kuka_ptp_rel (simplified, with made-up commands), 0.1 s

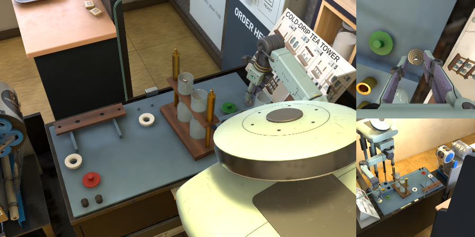R joints 90 95 -79 83 -84 94 -18, 639 -427 65, 14 3 -99, 20 -98 0, 33. Torso joints 619. Base. Camera -127 382 1111, 57 -35 -74, -53 -85 0

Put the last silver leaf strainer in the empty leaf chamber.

GRIP(7.9)
